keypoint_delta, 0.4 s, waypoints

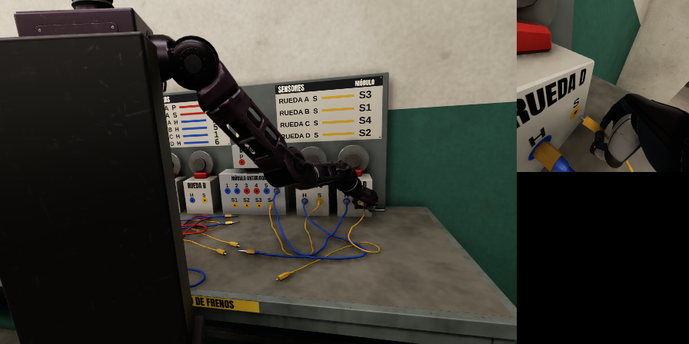R 338 377 944, 6 91 40, 99 0 -15, 1, tips 16 27 90, 16 43 91, 5 38 52, -9 36 47, -18 35 43. Base. Camera 423, -2 22 97, 100 7 0

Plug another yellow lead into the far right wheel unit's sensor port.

R501496509508505485498505485t501512494i502490493m500500500r500500500l500500500 B500500500
